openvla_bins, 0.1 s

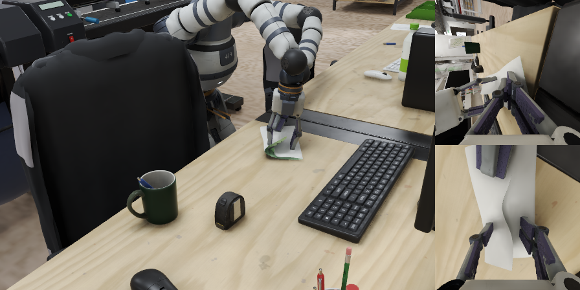R 184 -13 1243, -6 88 47, 99 12 -10, 56. L 176 -59 1338, -42 77 -48, 25 60 76, 0. Camera 594, -4 -88 -46

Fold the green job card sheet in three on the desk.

128 128 128 128 128 128 118 128 128 128 128 128 128 0
